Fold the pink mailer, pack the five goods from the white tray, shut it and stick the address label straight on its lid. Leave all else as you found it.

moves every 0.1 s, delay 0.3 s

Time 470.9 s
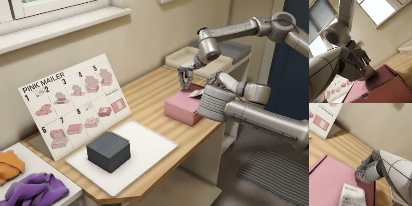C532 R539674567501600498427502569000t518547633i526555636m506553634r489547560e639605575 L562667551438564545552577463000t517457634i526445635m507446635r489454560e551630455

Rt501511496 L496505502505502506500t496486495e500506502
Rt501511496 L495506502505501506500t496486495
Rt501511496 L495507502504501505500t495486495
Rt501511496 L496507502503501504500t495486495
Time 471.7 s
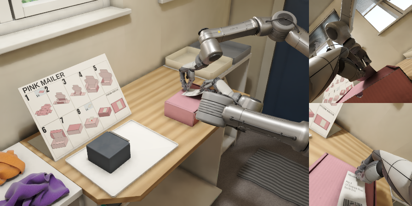C532 R539675567501600498427502569000t518547633i526555636m506553634r489547560e640605575 L557672554430548554537588470000t517457634i526445635m507446635r489454560e551636457

Rt501511496 Lt495486495i498507497
Rt501511496 L501499500t495486495
Rt501511496 Lt495486494
Rt501511496 Lt495486494
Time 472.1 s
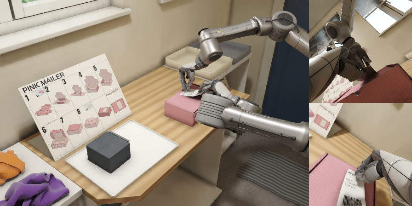C532 R539675567501600498427502569000t518547634i526555636m506553634r489547560e640605575 L556673554429544554534590472000t517457635i526445636m507446635r489454560e551637457

Rt501511496 Lt495486495
Rt501511496 Lt495485495m500506497
Rt501511496 Lt495485495
Rt501511496 Lt495485495
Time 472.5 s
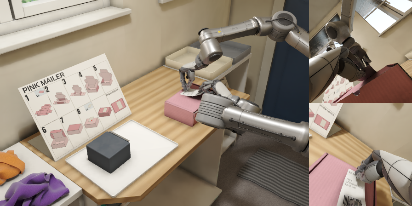C532 R539675567501600498427502569000t518547634i526555636m506553634r489547560e640605575 L556673554429544554534590472000t517458634i526446635m507446635r489454560e551637457

Rt501511496 Lt495486495
Rt501511496 Lt495486494
Rt501511495 Lt495486494
Rt501511495 Lt495485495
R501500499t501511496 Lt495485495m499505498
R500502499t501511496 Lt495485495
R500503499t501511496 Lt495486494m499506497
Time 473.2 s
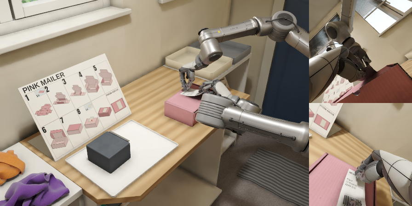C532 R539675567501600498427502569000t518548633i526555636m506553634r489547560e640605575 L556673554429544554534590472000t517458634i526446635m508446635r489454560e551637457

R501504500t501511496 Lt495486495
R501504500t501511496 Lt495486495
R501503500t501511496 Lt495485495
R501503499t501511496 Lt495485495
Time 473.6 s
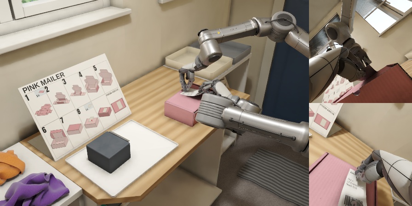C532 R539677567501600498427502569000t518548633i526555636m506553634r489547560e639605575 L556673554429544554534590472000t517458634i526446635m507446635r489454560e551637457

R501504499t501511495 Lt495485495
Rt501511495 Lt495485494
Rt501511495 Lt495485494
Rt501511496 Lt495485494
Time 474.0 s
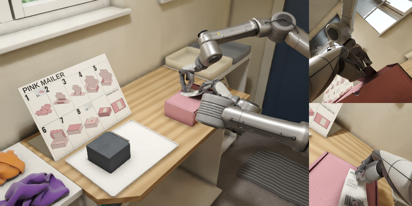C532 R539677567500600498428502569000t518547634i526555636m506553634r489547560e639606576 L556673554429544554534590472000t517458634i526446635m507446635r489454560e551637457

Rt501511496 Lt495486495
Rt501511496 Lt495486495
Rt501511496 Lt495485495
Rt501511496 Lt495485495
Rt501511496 Lt495485495
Rt501511495 L501499499t495486495
Rt501511495 Lt495486495
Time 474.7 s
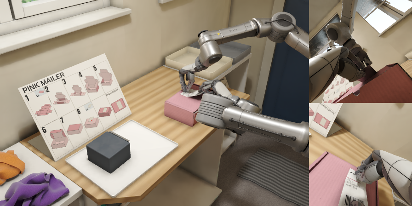C532 R539677567500600498428502569000t518547633i526554635m506553633r489547560e639606576 L556673554429544554534590472000t517458634i526446635m507446635r489454560e551637457

Rt501511496 Lt495486495
Rt501511496 Lt495486495
Rt501511496 Lt495486495
Rt501512496 Lt495486495
Rt501512496 Lt495486495
Rt501511496 Lt495486495
Rt501511495 Lt495486495i498506498
Rt501511495 Lt495486495
R501499499500500500500t501511496 Lt495486495
R501498500t501511496 Lt495486494
R502497500t501511496 Lt495486494
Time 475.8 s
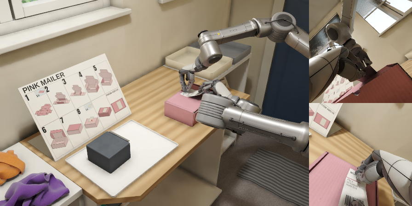C532 R539677567500600498428502569000t518547633i526554635m506552633r489547560e639606576 L556673554429544554534590472000t517458634i526445635m507446635r489454560e551637457

R503496499500500499500t501511496 Lt495486495
R503495497t501511496 Lt495486495
R505496495t501511496 Lt495485495
R507497494t501511496 Lt495485495
